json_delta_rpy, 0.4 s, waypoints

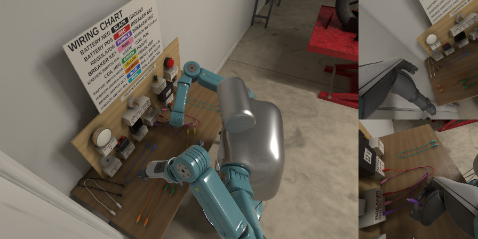R 475 -136 931, 72 -13 -68, -62 -55 -56, 2, tips 20 33 108, 19 54 109, 7 45 64. L 329 341 1283, 0 0 -100, -100 0 0, 96, tips 15 12 123, 21 -106 124, 4 -106 125. Base. Camera 171 576 1927, 20 -59 -78, -97 -25 -6

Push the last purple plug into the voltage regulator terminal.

{"right": {"position": {"x": 45.6, "y": 54.3, "z": -31.6}, "rotation": {"roll": 2.5, "pitch": -1.9, "yaw": 15.1}, "grip": 0.00, "thumb": {"thumb_x": 0.0, "thumb_y": 4.5, "thumb_z": -3.5}, "index": {"index_x": 2.0, "index_y": -8.0, "index_z": -4.5}, "middle": {"middle_x": -0.5, "middle_y": 0.0, "middle_z": -0.4}}, "left": {"position": {"x": -0.6, "y": -0.1, "z": 0.2}}}
